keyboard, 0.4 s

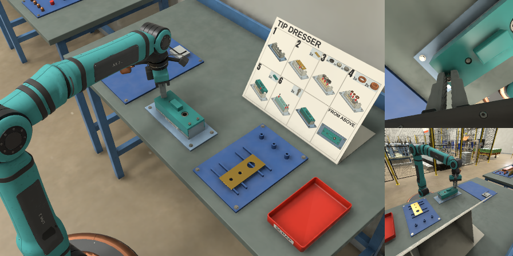R -167 941 1073, 0 100 0, 20 0 -98, 9. Camera 1018, -5 72 69, 100 7 0

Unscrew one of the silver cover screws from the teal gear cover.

> d1 z15
